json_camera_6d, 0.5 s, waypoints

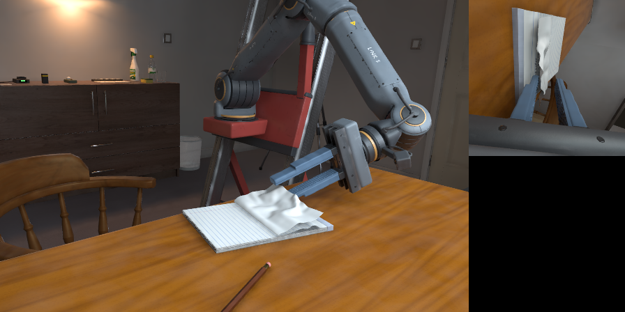R 85 58 698, -89 42 -18, -35 -87 -34, 30. Camera 264, 3 -97 -24
{"arm": {"position": [0.085, 0.058, 0.698], "rotation": [0.298, 0.241, -0.924, -0.347, -0.874, -0.340], "gripper": 0.030}}

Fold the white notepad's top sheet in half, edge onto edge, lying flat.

{"arm": {"position": [0.067, 0.053, 0.689], "rotation": [0.300, 0.240, -0.923, -0.347, -0.874, -0.339], "gripper": 0.030}}
